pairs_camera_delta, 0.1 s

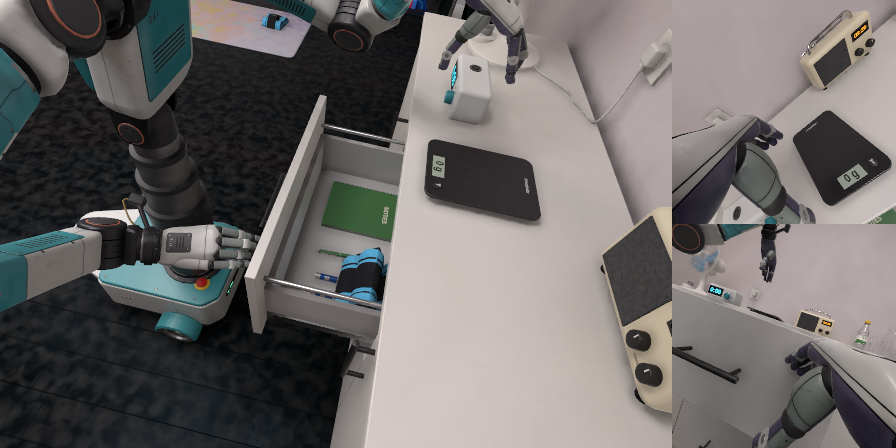R -194 44 729, 48 24 84, 87 -17 -46, 93, tips 15 -10 122, 21 103 119, 4 104 123, -10 100 121, -28 101 99. L 242 -262 641, -11 61 79, -97 -23 4, 93, tips 15 10 122, 21 -103 119, 4 -105 123, -13 -106 119, -28 -101 98. Camera 738, 11 -61 -79

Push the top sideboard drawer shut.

R: position x=+45 y=+12 z=-4 rotation rx=-4.5 ry=+0.3 rz=+3.0 grip=-1 thumb thumb_x=+0 thumb_y=+1 thumb_z=+0 index index_x=+0 index_y=+0 index_z=+0 middle middle_x=+0 middle_y=+3 middle_z=-1 ring ring_x=-5 ring_y=+11 ring_z=-4 little little_x=+0 little_y=+0 little_z=+0 | L: position x=+0 y=+0 z=+0
